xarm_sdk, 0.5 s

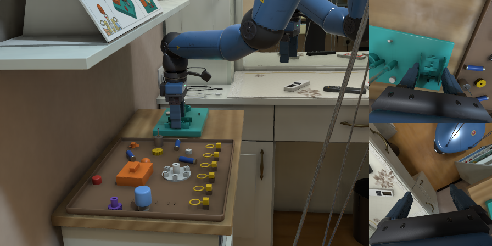R 334 -391 156, 0 0 -100, 0 100 0, 94. L 535 55 40, 0 0 -100, -34 94 0, 57. Base. Camera -92 1110 481, 47 -81 -34, -87 -48 -5
right.set_servo_cartesian([334.1, -390.8, 156.4, 180.0, 0.0, 180.0])
right.set_gripper_position(850)
left.set_servo_cartesian([534.6, 54.9, 40.3, -179.8, 0.1, -160.4])
left.set_gripper_position(515)
base.move(0.0, 0.0, 0.0)

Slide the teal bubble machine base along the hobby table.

right.set_servo_cartesian([334.0, -390.8, 156.5, 180.0, 0.0, 180.0])
left.set_servo_cartesian([502.7, 43.4, 39.0, -179.9, 0.1, -160.4])
left.set_gripper_position(424)
base.move(0.0, -0.1, 0.0)
